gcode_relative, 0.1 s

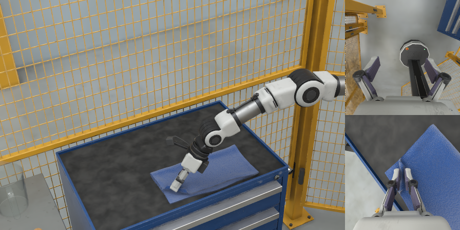R 844 -411 990, 53 -11 -84, -60 -74 -29, 10. L 564 248 1147, 0 0 -100, 0 -100 0, 96. Camera 1354 716 2148, -34 -74 -58, -90 44 -4

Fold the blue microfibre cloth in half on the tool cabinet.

T1 G91 G1 X0.0 Y0.0 Z0.0 A0.0 B0.0 C0.0 S29.2
